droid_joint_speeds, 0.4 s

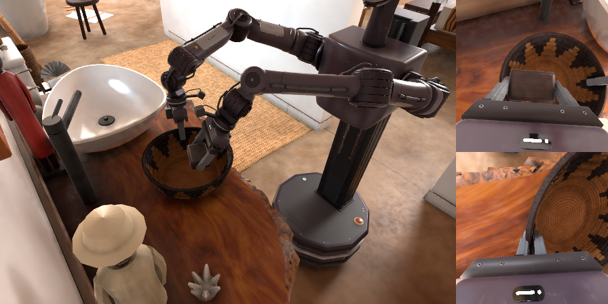R joints 114 37 -125 61 -68 36 139, 634 -305 888, 10 24 -97, 35 90 26, 9. L joints 114 -7 -114 55 -54 11 -44, 688 -114 965, 52 -24 -82, -42 -91 0, 89. Torso joints 599. Camera 1031 456 1598, -46 -57 -68, -78 62 1

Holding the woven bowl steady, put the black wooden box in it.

[0.00, 0.00, 0.00, 0.00, 0.00, 0.00, 0.00, 0.94, -0.17, -0.26, -0.08, -0.32, 0.16, 0.10, -0.18, 0.28, 0.000]
